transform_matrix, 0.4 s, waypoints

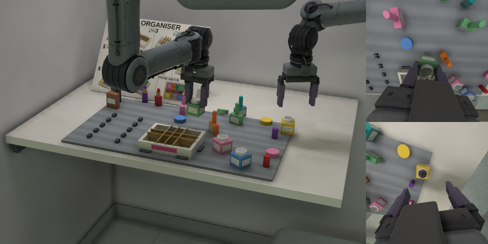R 258 -296 126, 0 0 -100, 0 -100 0, 94. L 325 11 108, 1 0 -100, -61 -79 0, 43. Base. Camera -1319 312 767, 90 -14 -40, -14 -99 3
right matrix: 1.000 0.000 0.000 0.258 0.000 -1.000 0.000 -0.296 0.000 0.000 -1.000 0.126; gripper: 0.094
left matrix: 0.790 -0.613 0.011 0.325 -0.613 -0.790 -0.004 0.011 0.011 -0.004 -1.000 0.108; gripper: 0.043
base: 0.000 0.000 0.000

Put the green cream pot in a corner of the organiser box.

right matrix: 1.000 0.001 0.000 0.258 0.001 -1.000 -0.001 -0.296 0.000 0.001 -1.000 0.126
left matrix: 0.872 -0.490 0.006 0.250 -0.490 -0.872 -0.009 0.033 0.009 0.005 -1.000 0.107; gripper: 0.033
